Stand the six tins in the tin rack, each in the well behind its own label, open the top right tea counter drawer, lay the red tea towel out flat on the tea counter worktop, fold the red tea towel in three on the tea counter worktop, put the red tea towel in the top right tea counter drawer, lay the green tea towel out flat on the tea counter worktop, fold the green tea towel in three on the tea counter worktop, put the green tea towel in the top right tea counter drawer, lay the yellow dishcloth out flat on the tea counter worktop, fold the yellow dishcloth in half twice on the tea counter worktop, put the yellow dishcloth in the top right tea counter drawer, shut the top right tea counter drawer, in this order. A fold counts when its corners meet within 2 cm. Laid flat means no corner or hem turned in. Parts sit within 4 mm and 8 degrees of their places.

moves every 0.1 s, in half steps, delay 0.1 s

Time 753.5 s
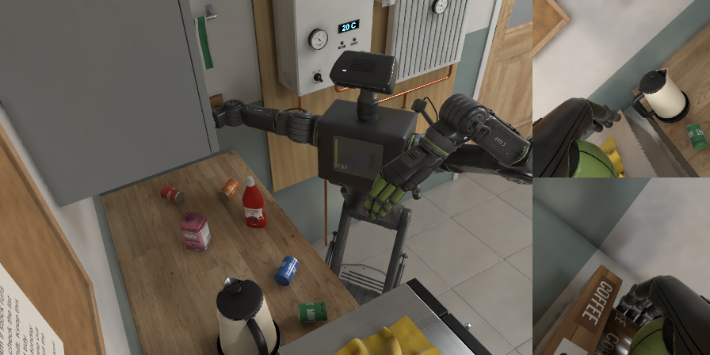C539 R342707590450500586414503450047t515514624i521576625m504576625r488576622l472588610e448702605 L552655414493600498594507533096t515512623i521394624m504394625r487393622l472396602e633657440

R504508500
R504506500
hold
R502496501t502532492i499482496r500495499
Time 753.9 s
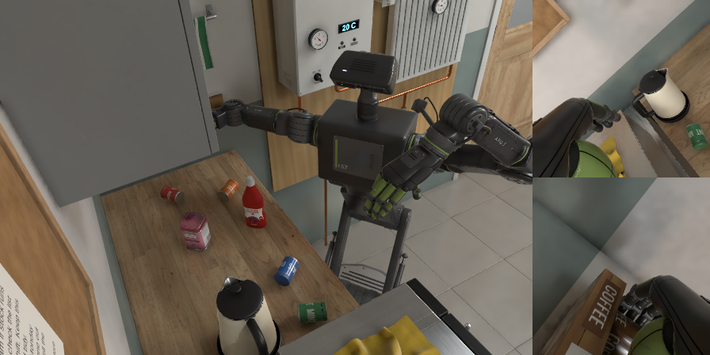C539 R343708589450500586414502450047t514514624i521576625m504576625r488576622l472588610e448702605 L552655414493600498594507533096t515512623i521394624m504394625r487393622l472396602e633657440

hold
hold
hold
hold
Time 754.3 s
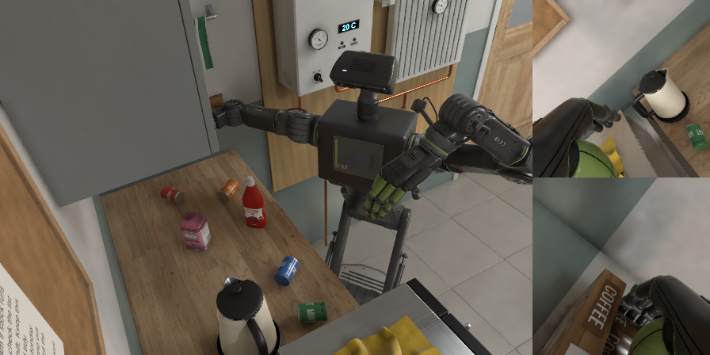C539 R342708589450500586414503450047t515514624i521576625m504576625r487576621l472588610e448702605 L552655414493600498594507533096t515512623i521394624m504394625r487393622l472396602e632657440

hold
Rt501517498i500491499m500494499r500498500
Rt499500500i500499500m500499500r500500501l500501500
Rt500498500i500502500m500502500r500502500l500502499
Rt500497500i500504500m500504500r500504500l500504499
Rt500494500i500508500m500508500r500508499l500507498
Rt500495500i500506500l500504499
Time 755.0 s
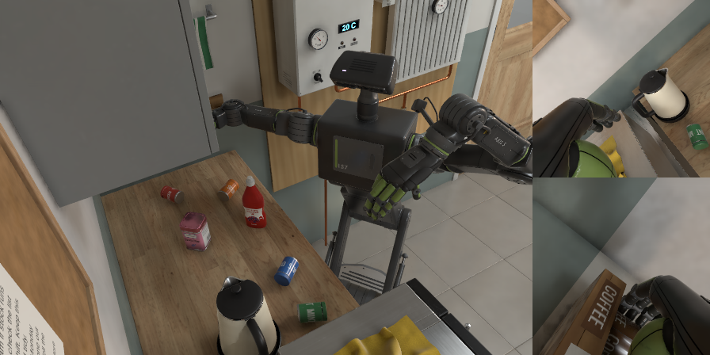C539 R342708589450500586414503450054t515510625i521580625m504580625r487580622l472591609e448702605 L552655414493600498594507533096t515512623i521394624m504394625r487393622l472396602e633657440

Rt500499500m500504500r500504500l500499500
Rm500501500l500496501
R513494482
R532488452l500496501
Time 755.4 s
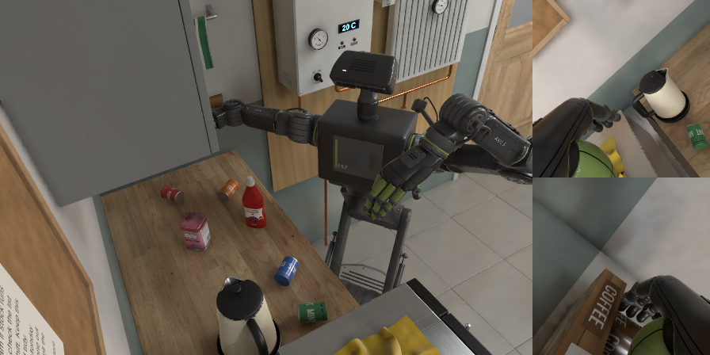C539 R343708589450500587414503450062t515508625i521584625m504585625r487585622l472590609e448702605 L552655414493600498594507533096t515512623i521394624m504394625r487393622l472396602e633657440

R545486432496498495500t500499500i500502500m500502500r500502500l500499501
R548490431490498486500
R547494440482496479500t500496500i500504500m500504500r500504500l501502500
R547500447480496476500l500502499
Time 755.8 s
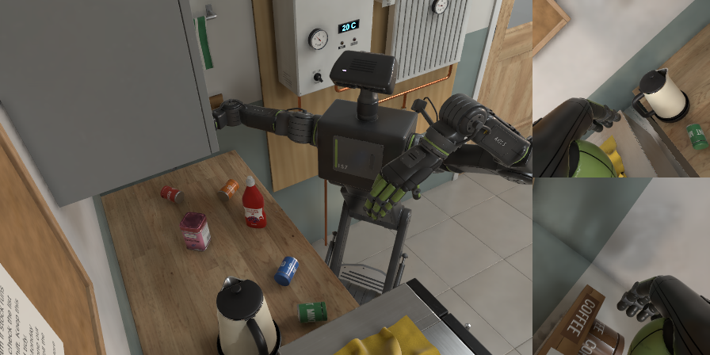C539 R351707575449508585415506448064t514507625i521586625m504587625r487587622l472589609e447701603 L552655414493600498594507533096t515512623i521394624m504394625r487393622l472396602e633657440

R536502461484496481500l500502499
R518500483492498490500i500501500
hold
hold
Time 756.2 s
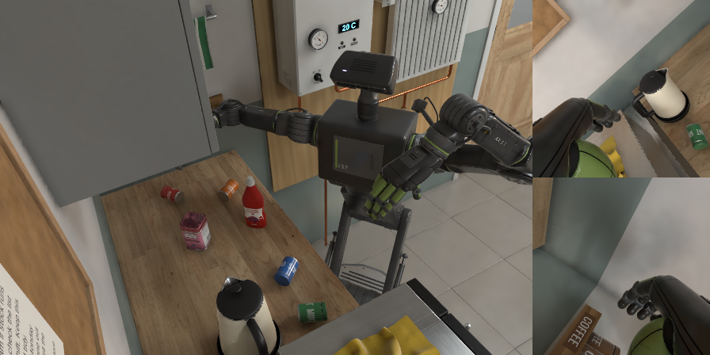C539 R357708569448522583417510445070t514504625i521589625m504589625r487589622l473588610e446700602 L552655414493600498594507533096t515512623i521394624m504394625r487393622l472396602e633657440

hold
R516500489487500490500t501498500i500502500m500502500r500502500l499505498
R528504478478500479500
R532506475478498475500
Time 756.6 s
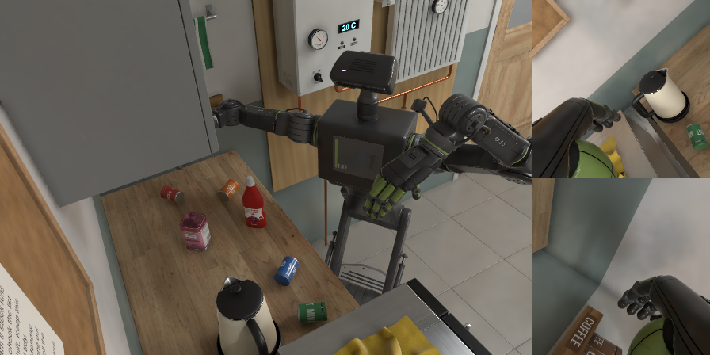C539 R358709567450530581417511445072t515503625i521590625m504590625r487590622l473588609e446700601 L552655414493600498594507533096t515512623i521394624m504394625r487393622l472396602e633657440

R530510479478496475500t500499500i500501500m500501500r500501500l499505498
R528512482476496474500
R528516485476496474500t500499500i500501500m500501500r500501500
R528518485476494474500
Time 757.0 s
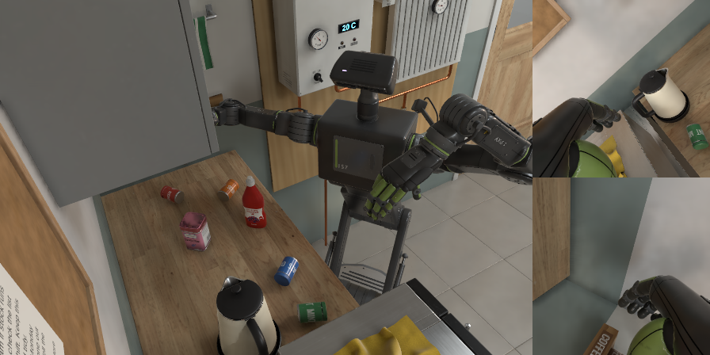C539 R364713562456552573422517440074t515502625i521591625m504591625r487592622l473590609e445700601 L552655414493600498594507533096t515512623i521394624m504394625r487393622l472396602e633657440

R527520486478494475500i500501500r500501500
R525520490478496475500e501510498
R524524492476496474500t500499500m500501500l500505498
R521528492476496474500
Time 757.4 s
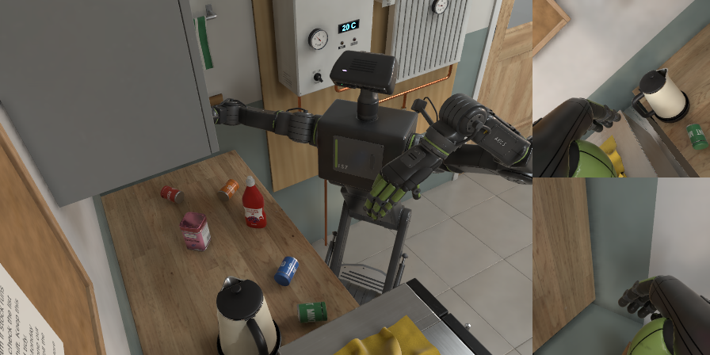C539 R370719558465571561428522434076t515502625i521592625m504592625r487592622l473590609e446702602 L552655414493600498594507533096t515512623i521394624m504394625r487393622l472396602e633657440

R521530497478496475500i500501500r500501500
R519532500478496475500l499503499
R518536502476496474500
R517540506476496474500
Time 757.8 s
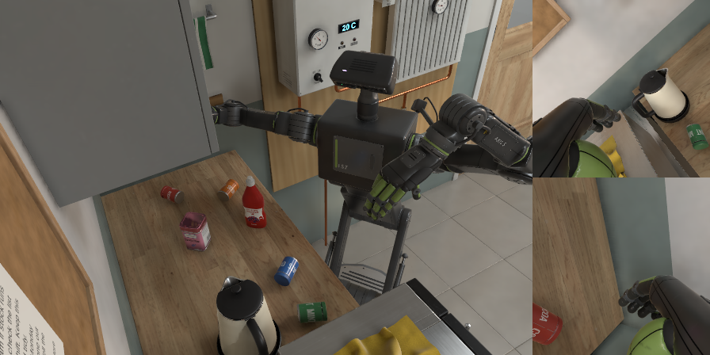C539 R374727557479586547434524428077t515501625i521593625m504592625r487593622l473593608e447703604 L552655414493600498594507533096t515512623i521394624m504394625r487393622l472396602e633657440

R514544511476494474500
R512556519478494475500
R507570526478496475500e513522513
R505582534476496474500e513526510
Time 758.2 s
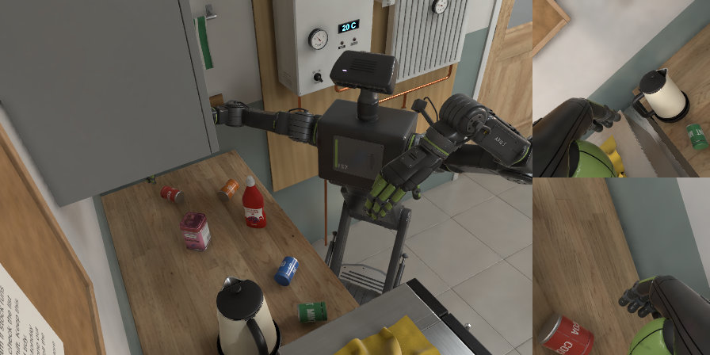C539 R377739559496595532442524422077t515501625i521593625m504593625r487593622l472595607e450707606 L552655414493600498594507533096t515512623i521394624m504394625r487393622l472396602e633657440

R502580534477496476500
R502548523487498487500
R504514509
R504498500500500500500
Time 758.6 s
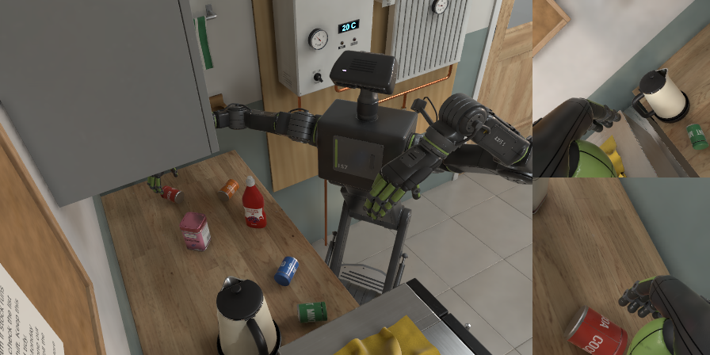C539 R378753564509598519446521418077t515501625i521593625m504593625r487593622l472595607e451709608 L552655414493600498594507533096t515512623i521394624m504394625r487393622l472396602e633657440

hold
R502500501
R501516503
R498532503500498500500r500499500
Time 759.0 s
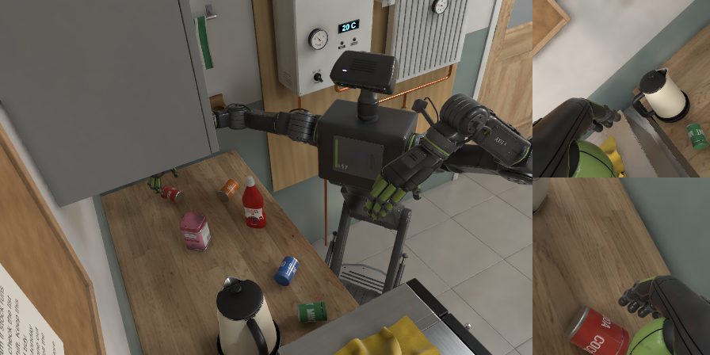C539 R378754564509598520446521418077t515501625i521593625m504593625r487593622l472595607e451709607 L552655414493600498594507533096t515512623i521394624m504394625r487393622l472396602e633657440

R498538503t500505500i500497500m500499500
R498538503t500499500i500501500m501500500l500499500
R498540503499498502500t500506500i500497500m500498500
R499538502t500499500i500500499m500499500
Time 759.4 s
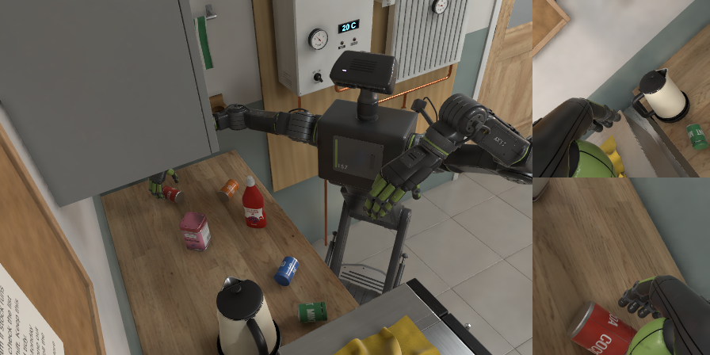C539 R377763565509598520447521418075t515502625i521592626m504592625r487593622l472594607e451709607 L552655414493600498594507533096t515512623i521394624m504394625r487393622l472396602e632657440

R501522503i500499500l500499501
R502504501500500500500i500501500m500501500l501498501
Rl500499501
Rt500503500i500494500m500495500r500495500l500493501
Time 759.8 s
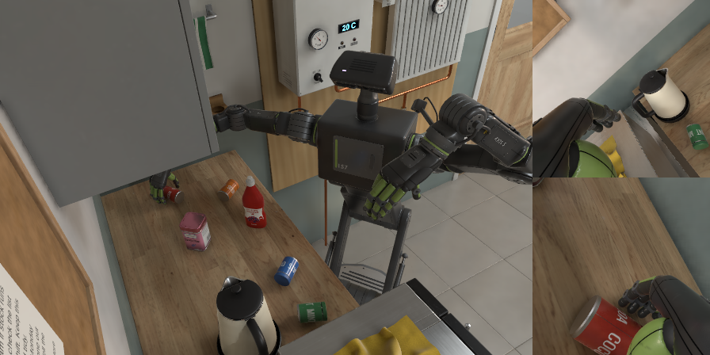C539 R377767565509598520448521417074t515502625i521591625m504592625r487593622l473592608e451709607 L552655414493600498594507533096t515512623i521394624m504394625r487393622l472396602e633657440

Rm500495500l500493501
Rt500503500i500495500m500495500r500495500l500496500
Rt500503500i500495500m500495500r500495500l499501499
Rt500503500i500495500m500495500r500495500l499503498
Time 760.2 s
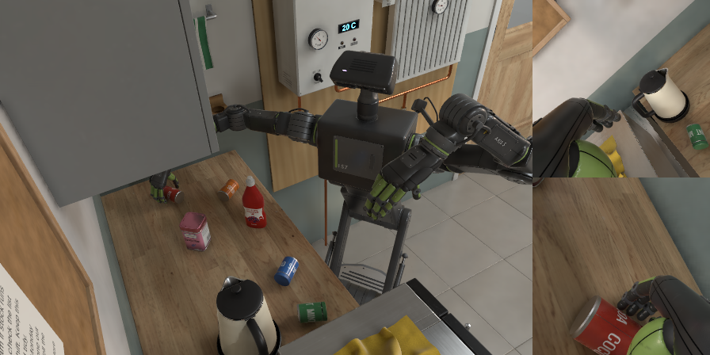C539 R377767565509598520448521417066t515505625i521585625m504586625r487587622l473582611e451709607 L552655414493600498594507533096t515512623i521394624m504394625r487393622l472396602e633657440

Rt500503500i500495500m500495500r500495500l499504498
Rt500504500i500495500m500495500r500495500l499504498
Rt500504500i500495500m500495500r500495500l499504498
Rt500504500i500495500m500495500r500495500l499508498
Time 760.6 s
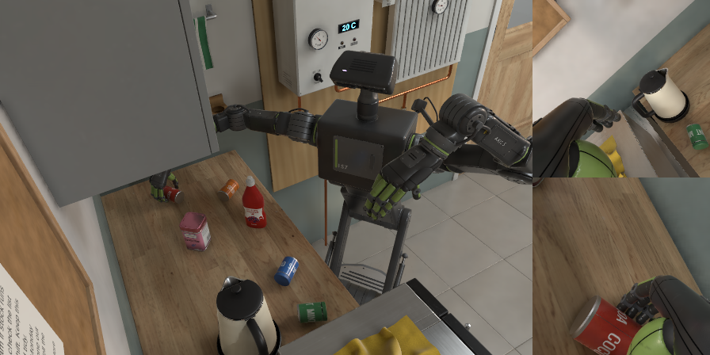C539 R377767565509598520448521417055t515509625i521579625m504580626r487580622l473583611e451709607 L552655414493600498594507533096t515512623i521394624m504394625r487393622l472396602e633657440

Rt500504500i500495500m500495500r500495500
Rt500499500i500501500m500495500r500495500
Rt500507499i500497499m500499499r500495500
Rt501520498i500491499m500497499
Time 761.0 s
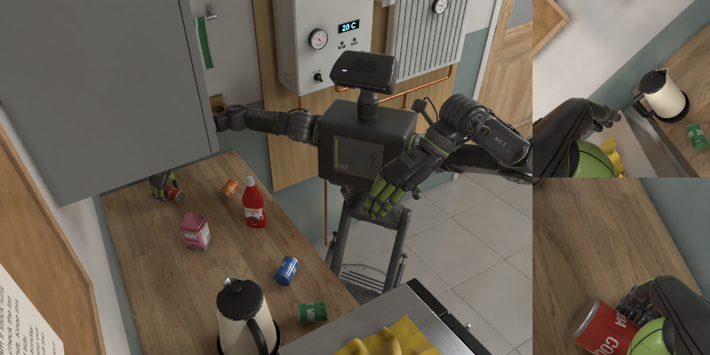C539 R377767565509598520448521417052t515509625i521576625m504575626r487575622l472590609e451709607 L552655414493600498594507533096t515512623i521394624m504394625r487393622l472396602e633657440

Rt501532494i500485497m500494498r501497499l500499500
Rt501533493i500484497m500492498r501495499
Rt501533492i499482496m500490497l500498500
Rl500498501
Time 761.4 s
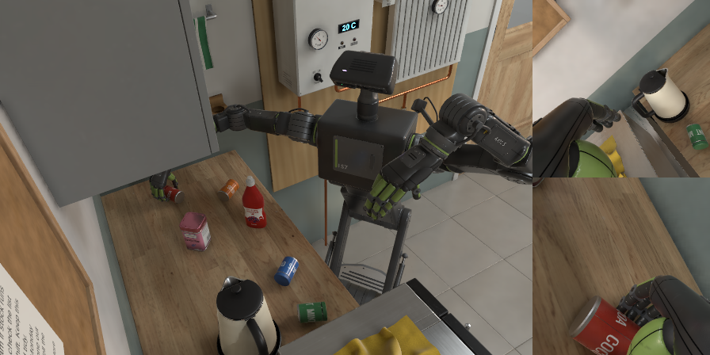C539 R377767565509598520448521417048t516513624i521575625m504576625r488575622l472589609e451709607 L552655414493600498594507533096t515512623i521394624m504394625r487393622l472396602e633657440

Rl500498501
R503496499
Rm501490498l500501500
hold
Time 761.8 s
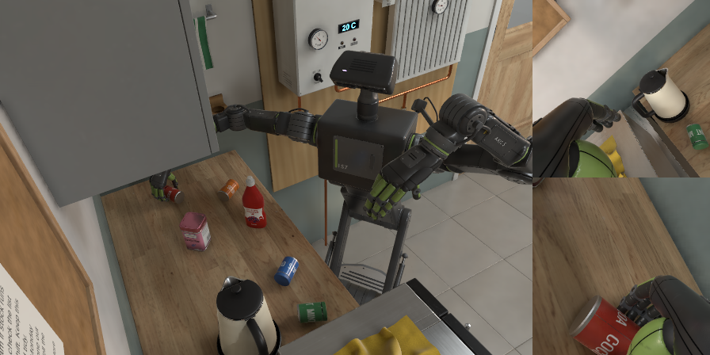C539 R377767565509598520448521417047t516513624i520575625m504575625r487575622l472588610e451709607 L552655414493600498594507533096t515512623i521394624m504394625r487393622l472396602e633657440

hold
R508460491505500508500e504506505
R512426481510502514500e508502510
R512414484516504519500e508498510
R511424493518504523500
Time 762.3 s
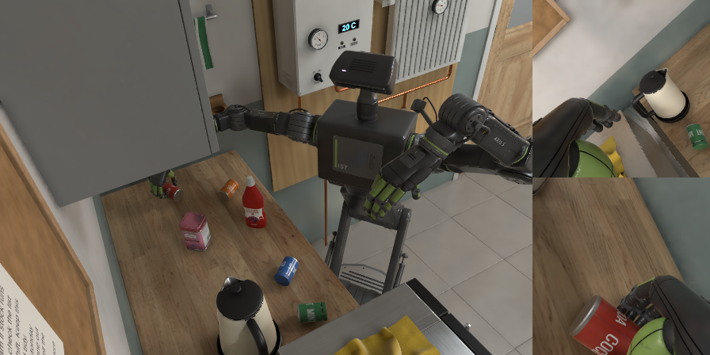C539 R377757563502597525446522419047t516513624i520575625m504575626r487575622l472588610e452710609 L552655414493600498594507533096t515512623i521394624m504394625r487393622l472396602e633657440

R508428498519504526500
R509434501522504525500t499532492i500481496
R510436499522504525500
R512438500522504525500
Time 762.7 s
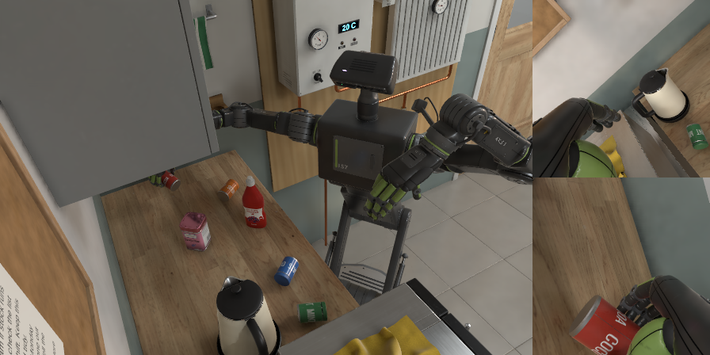C539 R378743563485591539439523424047t516513624i521575625m504575626r487575622l472588610e454709610 L552655414493600498594507533096t515512623i521394624m504394625r487393622l472396602e633657440

R512440500519504526500
R514444500519504526500e500500500
R514448500522504525500e496502495
R513452501522504525500e497494498
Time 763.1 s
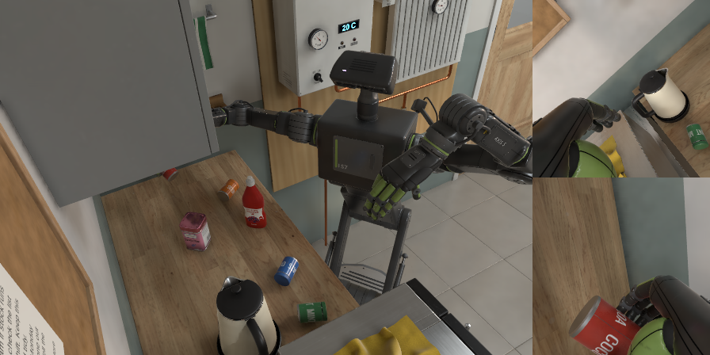C539 R380730563470579553433521429047t516513624i521575625m504575626r488575622l472588610e454708610 L552655414493600498594507533096t515512623i521394624m504394625r487393622l472396602e633657440

R513458501522504525500e497490498
R515464502522504525500e498494499
R518468502521504527500
R517474503518504523500
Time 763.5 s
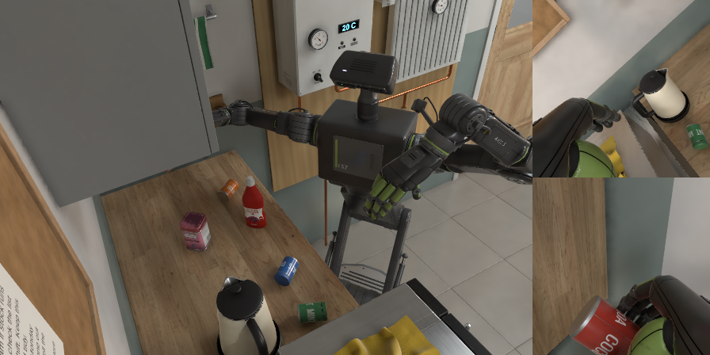C539 R382721564458563565427519434047t516513624i521575625m504575626r488575622l472588610e454707611 L552655414493600498594507533096t515512623i521394624m504394625r487393622l472396602e632657440

R511484502512504515500
hold
hold
hold
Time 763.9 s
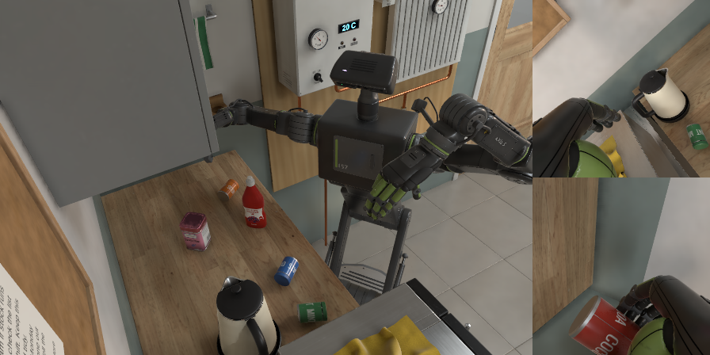C539 R383719564454554571424517437047t516513624i521575625m504575626r488575622l472588610e454706611 L552655414493600498594507533096t515512623i521394624m504394625r487393622l472396602e632657440

hold
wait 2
R505496503
hold
hold
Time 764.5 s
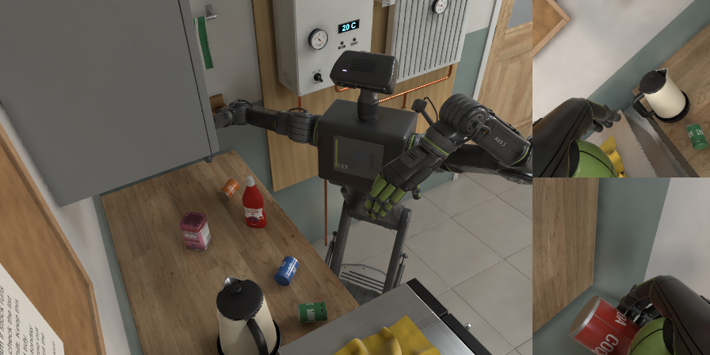C539 R383719564454554571424517437047t516513624i521575625m504575626r488575622l472588610e454706611 L552655414493600498594507533096t515512623i521394624m504394625r487393622l472396602e632657440

hold
R503496499
R500496496500498500500 B500501498
R496496491 B499502496
R495496485500498500500 B498503494
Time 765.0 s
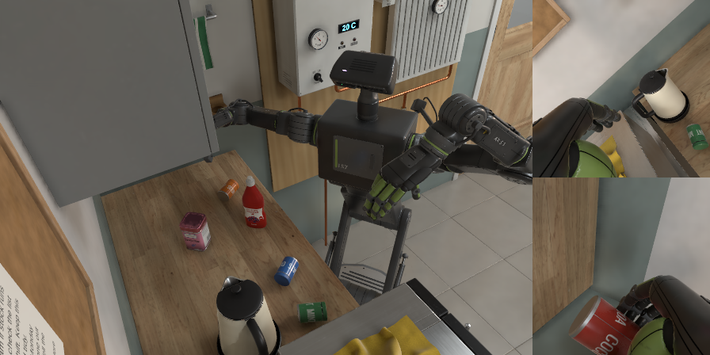C539 R382719564454554570424517437047t516513624i521575625m504575626r488575622l472588610e454706611 L551655414493600498594507532096t515512623i521394624m504394625r487393622l472396602e632657440

R493496481500496500500 B498505493
R489496479500496500500 B498506491
R488496474500496500500 B497507489
R485496467499494502500t498532492 B497507487
